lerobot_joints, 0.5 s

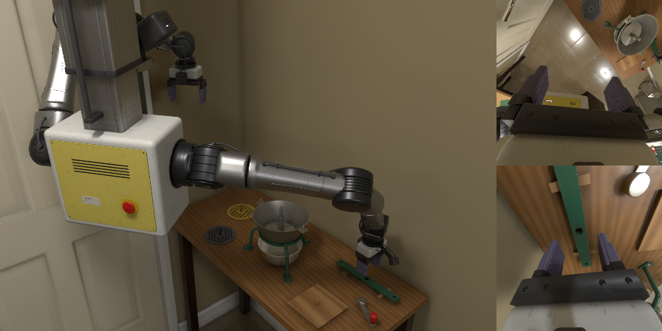R joints 54 82 -102 73 -78 43 -67, 313 -682 80, 0 1 -100, -80 60 0, 58. L joints 148 7 -116 101 -33 73 -110, 377 -43 604, 0 0 -100, 0 -100 0, 94. Torso joints 483. Base. Camera -912 -600 1069, 86 23 -46, 26 -97 -1
{"right_j1.pos": 53.8, "right_j2.pos": 82.3, "right_j3.pos": -102.2, "right_j4.pos": 73.4, "right_j5.pos": -77.9, "right_j6.pos": 42.7, "right_j7.pos": -67.0, "right_grip.pos": 61, "left_j1.pos": 147.6, "left_j2.pos": 6.8, "left_j3.pos": -116.2, "left_j4.pos": 100.6, "left_j5.pos": -33.5, "left_j6.pos": 72.6, "left_j7.pos": -109.8, "left_grip.pos": 100, "t1.pos": 482.6, "forward.pos": 0.0, "left.pos": 0.0, "turn_left.pos": 0.0}

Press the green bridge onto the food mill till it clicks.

{"right_j1.pos": 51.8, "right_j2.pos": 80.0, "right_j3.pos": -102.7, "right_j4.pos": 70.6, "right_j5.pos": -76.1, "right_j6.pos": 40.5, "right_j7.pos": -68.4, "right_grip.pos": 61, "left_j1.pos": 147.5, "left_j2.pos": 6.8, "left_j3.pos": -116.2, "left_j4.pos": 100.7, "left_j5.pos": -33.5, "left_j6.pos": 72.5, "left_j7.pos": -109.8, "left_grip.pos": 100, "t1.pos": 482.6, "forward.pos": 0.0, "left.pos": 0.0, "turn_left.pos": 0.0}
